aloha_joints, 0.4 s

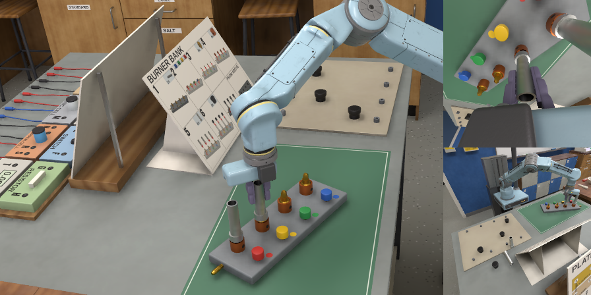R joints -6 55 53 79 -68 81 -84, 564 332 110, 0 0 -100, 82 57 0, 21. Torso joints 518. Base. Camera 261 1320 860, 31 -80 -52, -95 -30 -11
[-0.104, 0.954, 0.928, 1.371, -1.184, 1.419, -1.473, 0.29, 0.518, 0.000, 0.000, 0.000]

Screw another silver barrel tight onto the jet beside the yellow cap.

[-0.126, 0.934, 0.884, 1.374, -1.137, 1.393, -1.161, 0.17, 0.518, 0.000, 0.000, 0.000]
